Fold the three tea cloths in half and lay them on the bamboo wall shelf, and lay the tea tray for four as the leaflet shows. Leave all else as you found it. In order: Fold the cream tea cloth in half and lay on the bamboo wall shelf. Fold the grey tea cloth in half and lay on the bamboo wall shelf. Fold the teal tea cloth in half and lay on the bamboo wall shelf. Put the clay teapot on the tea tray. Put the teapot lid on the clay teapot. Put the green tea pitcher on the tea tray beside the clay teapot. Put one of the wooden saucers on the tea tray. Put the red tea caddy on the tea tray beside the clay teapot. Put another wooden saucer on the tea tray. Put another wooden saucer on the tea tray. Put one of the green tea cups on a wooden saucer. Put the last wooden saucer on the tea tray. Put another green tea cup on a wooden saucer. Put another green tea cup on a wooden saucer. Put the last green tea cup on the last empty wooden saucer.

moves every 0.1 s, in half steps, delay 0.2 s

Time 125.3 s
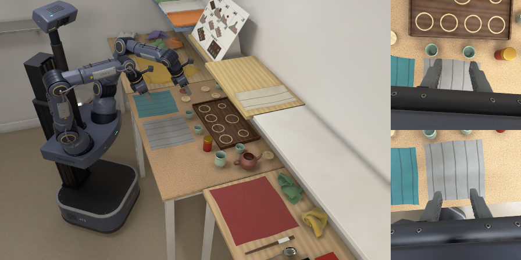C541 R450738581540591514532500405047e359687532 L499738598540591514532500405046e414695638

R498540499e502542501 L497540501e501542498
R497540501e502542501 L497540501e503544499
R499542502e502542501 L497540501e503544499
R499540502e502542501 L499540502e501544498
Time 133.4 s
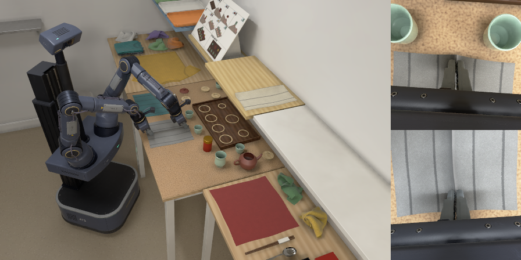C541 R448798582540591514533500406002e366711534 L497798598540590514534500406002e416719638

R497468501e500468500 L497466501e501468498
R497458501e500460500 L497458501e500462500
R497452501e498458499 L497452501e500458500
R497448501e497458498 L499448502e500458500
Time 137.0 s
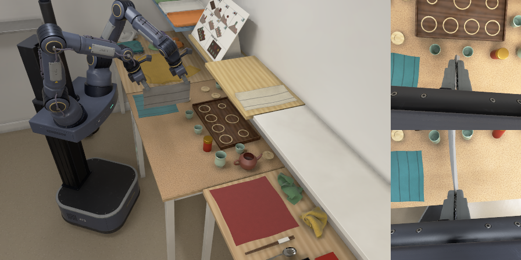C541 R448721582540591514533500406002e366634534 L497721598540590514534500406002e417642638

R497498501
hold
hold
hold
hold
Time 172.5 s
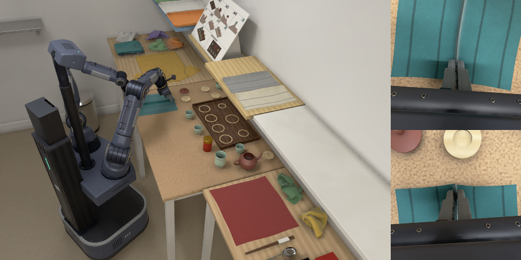C541 R473798666540591514533500406004e433725583 L424798651540591514533500406002e331711633

R498466499e501468503 L499468497e500466500
R498458499e500462500 L499458497e500460500
R498452499e500458500 L499452497e498458499
R499446497e500458500 L499446497e497458498
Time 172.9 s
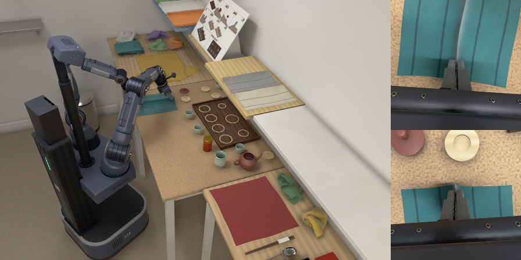C541 R473792666540591514533500406002e433718583 L424792651540591514533500406002e331705633

R499448497e500458500 L498450499e498458499
R500456500e501460503 L499456497e502458501
R500460500e501460503 L499460497e503458502
R499460497e502460501 L499460497e502458501
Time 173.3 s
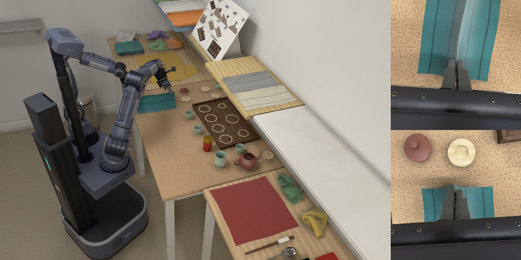C541 R473780666540591514533500406002e433709583 L424780651540591514533500406002e330696632

R499456497e500458500 L498458499e502458501
R499454497e500458500 L498456499e500458500
R499458497e501460503 L501458498e502458501
R499460497e501460503 L501458498e502458501
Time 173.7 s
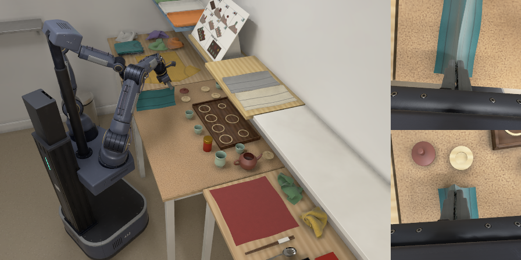C541 R473773666540591514533500406002e433700583 L424773651540591514533500406002e330687632

R499458497e501460503 L499456497e500458500
R498456499e502460501 L498458499e500460500
R498456499e502460501 L499458497e500458500
R501460498e501462503 L499460497e502460501
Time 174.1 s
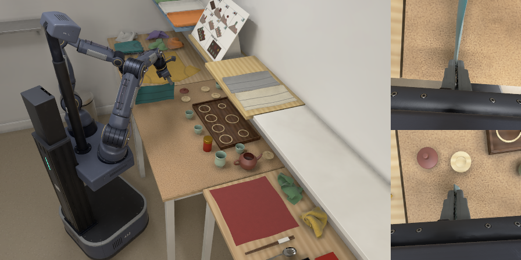C541 R473764666540591514533500406002e433691583 L424764651540591514533500406002e330678632

R501460498e501462503 L499460497e502460501
R498460499e501460503 L498460499e501460503
R499460497e501460503 L498460499e502458501
R499458497e502460501 L499458497e502458501
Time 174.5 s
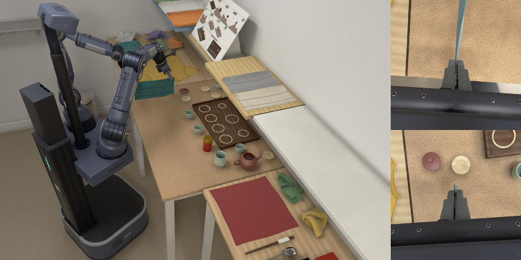C541 R473755666540591514533500406002e433683583 L424755651540591514533500406002e330670632

R499456497e502458501 L499456497e502458501
R499456497e501458503 L498456499e502458501
R499456497e499458502 L498456499e502456501
R498454499e501458503 L499456497e502456501
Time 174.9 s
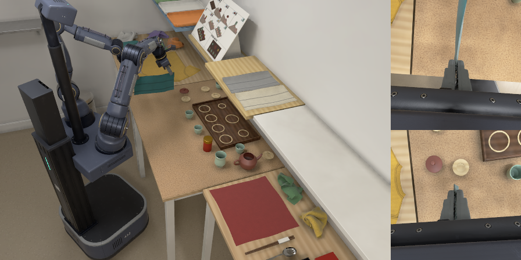C541 R473747665540591514533500406002e433674583 L424746651540591514533500406002e330661632

R498456499e501460503 L499458497e502458501
R501458498e501460503 L501458498e502458501
R499458497e502460501 L499456497e502458501
R499456497e502458501 L499456497e500456500
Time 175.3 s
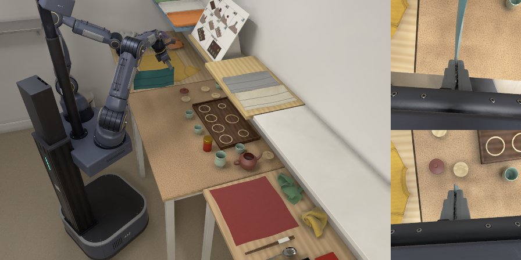C541 R473738666540591514533500406002e433665583 L424738651540591514533500406002e330652632

R499456497e502458501 L499456497e500458500
R499456497e501460503 L499458497e502458501
R499456497e501460503 L498458499e502458501
R499458497e501458503 L498458499e502456501
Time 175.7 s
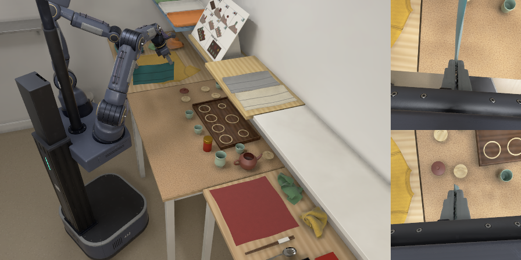C541 R473729666540591514533500406002e433656583 L424729651540591514533500406002e330643632

R499466497e502460504 L499466497e505458503
R499474497e501466506 L499474497e507464504
R498482499e500480504 L499482497e503478502
R498490499e501492503 Le500490500
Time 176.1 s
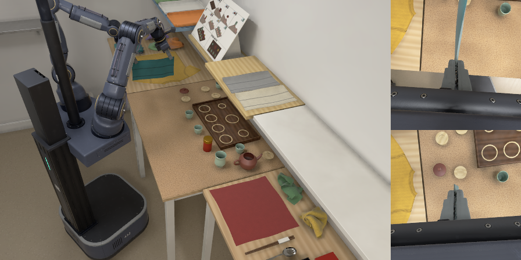C541 R473721665540591514533500406002e433648583 L424722651539591514533500406002e331634633

hold
hold
hold
hold
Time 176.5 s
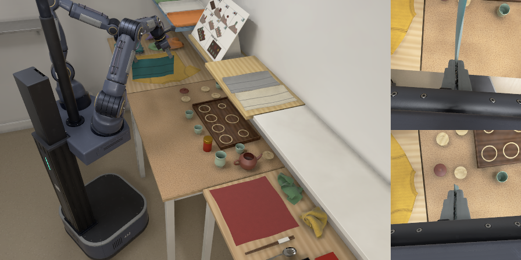C541 R473721666540591514533500406002e433646583 L424721651540591514533500406002e331633633

hold
hold
hold
hold
hold
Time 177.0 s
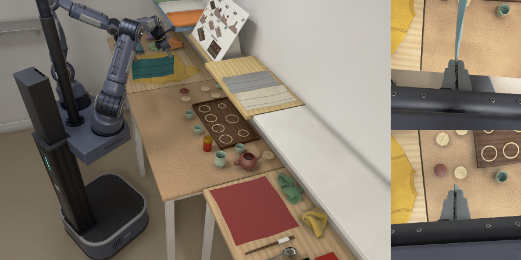C541 R473720666540591514533500406002e433646583 L424721651540591514533500406002e331633633

hold
R505486489 L505486489498500499500
R510472478502498501500 L511472476497500498500
R513462468 L514462466495498497500
R514458464504498500500 L517458461494498498500
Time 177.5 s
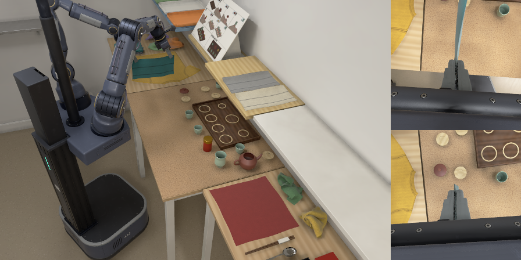C541 R473719665540591514533500406002e433645581 L425719650540591513533499406002e330633632

R519450460 L520452458494498498500
R522446455503498502500 L524446451492498497500
R523444453503498502500 L524444447493498496500
R523444453503498502500 L524444447493498496500
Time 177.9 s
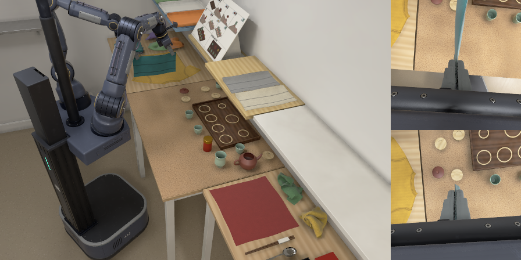C541 R477710657539591517535503406002e435640571 L429710642541590510535495406002e330633631

R523444453503498502500 L525442445492498497500
R524444451504498500500 L528442442490498496500
R525446450504498500500 L526446441490498496500
R523442448505498503500 L525448442490498496500
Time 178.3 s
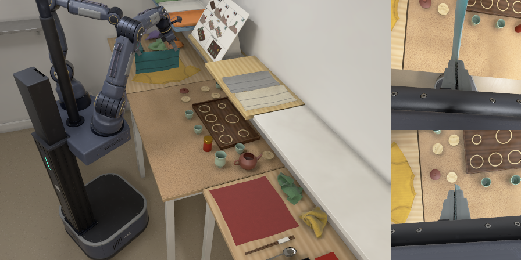C541 R483697646537591521536506407002e436636560 L435697629544590505536488407002e332632630

R522446450505498503500 L523450446493498496500
R521454452504498500500 L523456448493498496500
R523458453504498500500 L523456448492498497500
R522462455503498502500 L522460450492498497500
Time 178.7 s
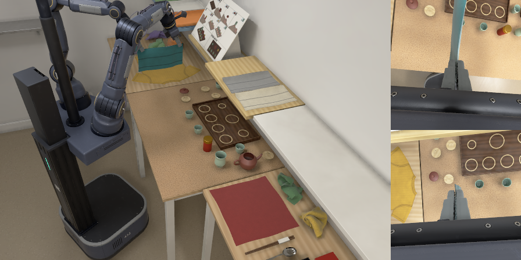C541 R488687637535590524537510408002e437634549 L440687619546589502537483409002e336632629

R526460452503498502500 L524460447492498495500
R525460450504498500500 L527460443492498495500
R523460448504498500500 L527460443490498496500
R521460449504498500500 L525460445490498496500
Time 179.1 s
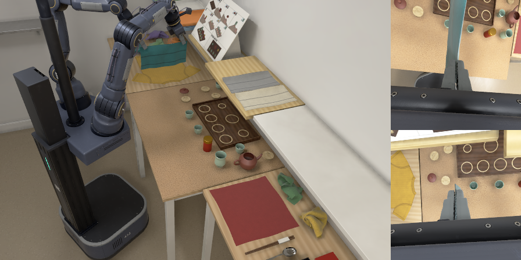C541 R493679628534590527539513409002e437633541 L446679609548588497538476411002e342632627

R521462452503498502500 L524462447490498496500
R518464452503498502500 L523466446493498496500
R519466455504498500500 L521468449493498496500
R518468457504498500500 L519470451493498496500
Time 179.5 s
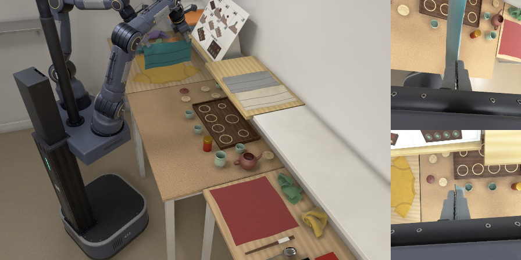C541 R498671617532590530540516410002e437633534 L452671597550586492539470413002e349632625

R519472462503498502500 L518472457492498497500
R517476466503498502500 L517474461492498497500
R515480469 L514478466495500497500
R509482475503498499500 L510482473495500497500
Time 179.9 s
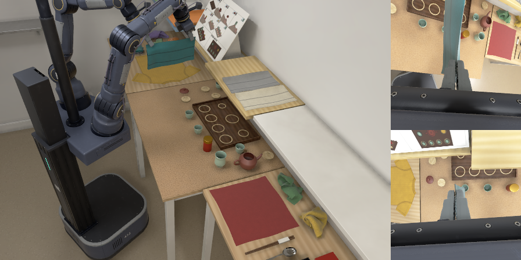C541 R503665609531589533541519411002e436633530 L456665588552585489540465415002e355632621

R502488485 L502488485
hold
hold
hold
